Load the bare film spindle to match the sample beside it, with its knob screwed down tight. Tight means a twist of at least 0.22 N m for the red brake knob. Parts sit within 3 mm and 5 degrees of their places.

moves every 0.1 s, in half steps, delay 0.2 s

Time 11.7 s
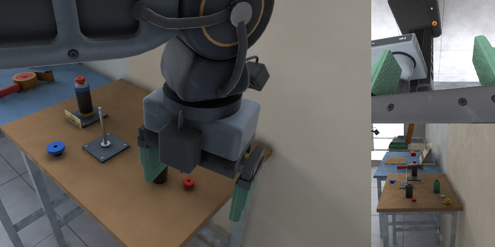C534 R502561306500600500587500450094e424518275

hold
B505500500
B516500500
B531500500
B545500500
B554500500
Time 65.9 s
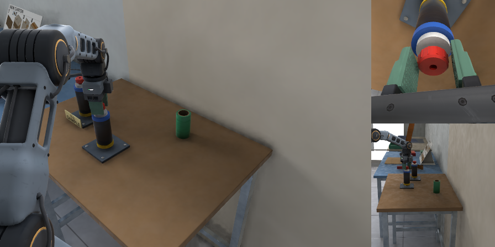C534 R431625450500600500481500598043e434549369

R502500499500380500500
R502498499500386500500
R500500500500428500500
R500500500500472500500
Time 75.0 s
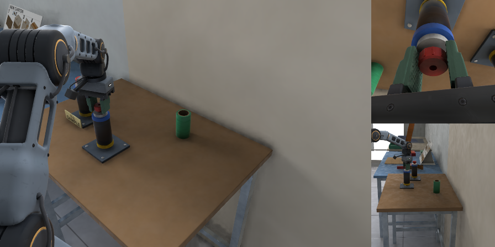C534 R431626450500600500404500527032e434549369

R500500500500620500500
R500500500500622500500
R502500499500622500500
R502500499500622500500
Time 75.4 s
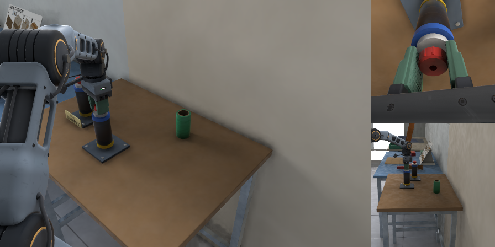C534 R431626450500600500451500587032e434549369

R502500499500622500500
R502500499500622500500
R502500499500622500500
R502500499500622500500
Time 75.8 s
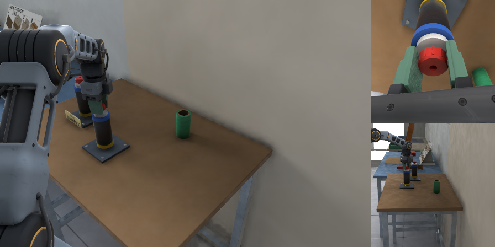C534 R431626450500600500526500597032e434549369

R502500499500620500500
R502500499500622500500
R502500499500622500500
R502500499500622500500
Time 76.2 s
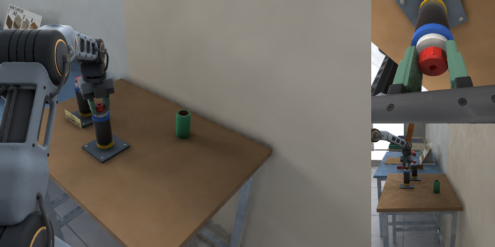C534 R431626450500600500595500531032e434549369

R501500497500622500500
R502500499500622500500
R502500499500622500500
R502500499500622500500
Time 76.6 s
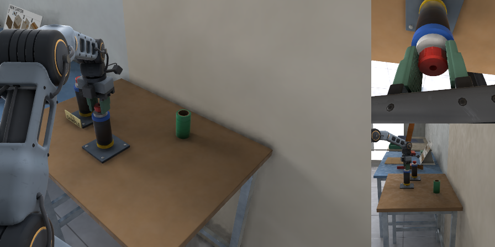C534 R431626450500600500584500446032e434549369

R502500499500622500500
R502500499500622500500
R500500500500622500500
R500500500500622500500
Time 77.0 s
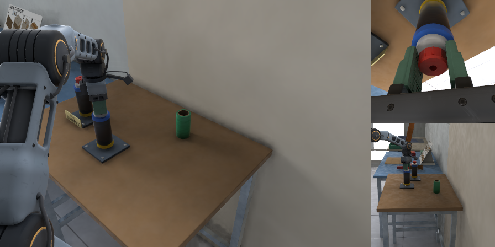C534 R431626450500600500522500402032e434549370

R500500500500622500500
R500500500500622500500
R500500500500622500500
R500500500500594500500
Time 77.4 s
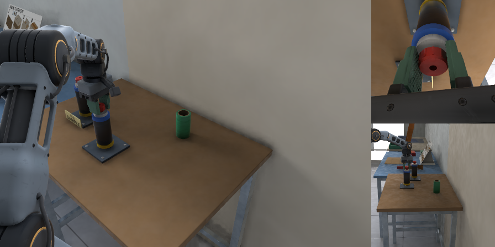C534 R431626450500600500430500428032e434549370

R500500500500548500500
hold
hold
hold
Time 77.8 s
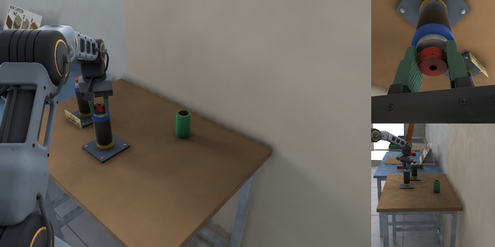C534 R431626450500600500403500474032e434549370

R500500500500500500515
R500500500500500500510
hold
hold
hold
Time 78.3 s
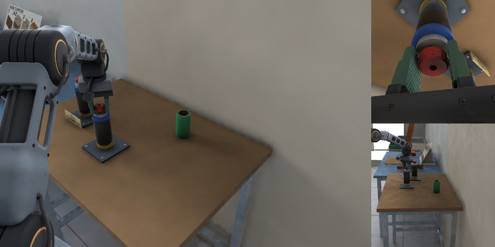C534 R431626450500600500403500475040e434549370

hold
R502500499500474500500
R502500499500426500500
R501500502500392500500
R500500500500380500500
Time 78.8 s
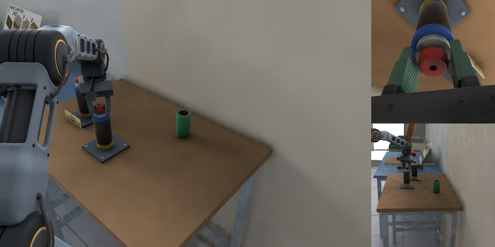C534 R432626450500600500412500453042e434549369

R500500500500378500500
R500498500501378502500
R500498500501380502500
R502500499500378500500
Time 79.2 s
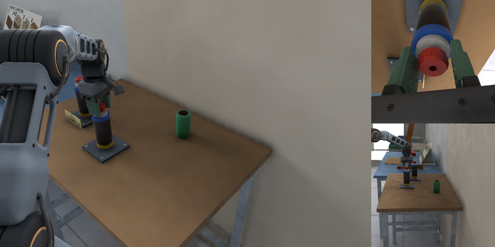C534 R431626450500600500480500402042e434549369

R500500500500378500500
R500502500500378500500
R500500500500380500500
R500500500500378500500
